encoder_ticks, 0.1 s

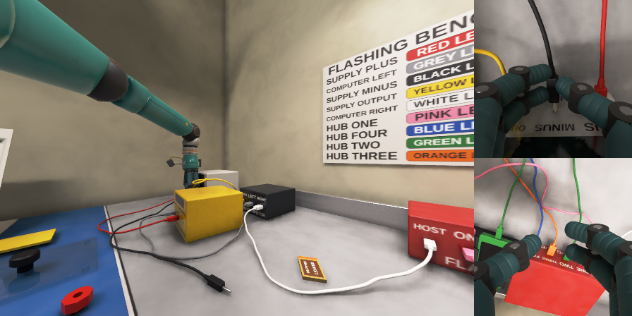R joints 119 74 -68 111 111 -100 -36, 447 -194 214, 0 0 -100, -21 98 0, 21, tips 0 -19 146, 12 19 147, -12 19 147. L joints 115 82 -115 57 -58 76 61, 547 546 52, -4 -3 -100, 34 94 -4, 4, tips 0 11 145, 12 -10 146, -12 -10 146. Torso joints 407. Base. Head 36 0. Camera 172 53 188, 81 59 0, 59 -81 0
3398,2896,1275,3310,3305,914,1635,21,0,-19,146,12,19,147,-12,19,147,3357,2976,735,2691,1388,2910,2743,4,0,11,145,12,-10,146,-12,-10,146,407,0,0,2048,2458,2048

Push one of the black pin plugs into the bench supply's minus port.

3398,2896,1275,3310,3305,914,1635,21,0,-19,146,12,18,147,-12,18,147,3354,2969,737,2680,1391,2913,2739,0,0,-7,136,12,4,140,-12,4,140,407,0,0,2048,2457,2048
